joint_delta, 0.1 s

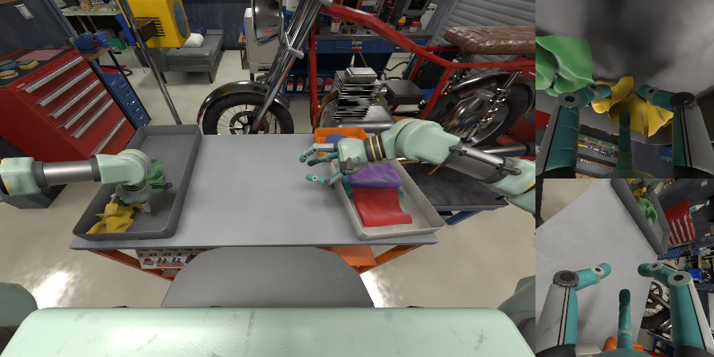R joints 69 63 -72 123 116 -50 46, 445 -120 1100, 19 79 -58, 91 8 41, 44, tips 0 -31 146, 26 15 146, -26 15 146. L joints 91 63 -120 113 89 -100 140, 424 463 929, 7 46 -89, -62 -68 -40, 46, tips 0 31 147, 27 -16 147, -27 -15 147. Torso joints 457. Base. Head 0 52. Camera 101 0 1485, 61 0 -79, 0 -100 0

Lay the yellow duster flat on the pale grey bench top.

R500500500500500500500501t500500500i500500500m500500500 L498470486479519466429501t500500500i500500501m500500500 E500500
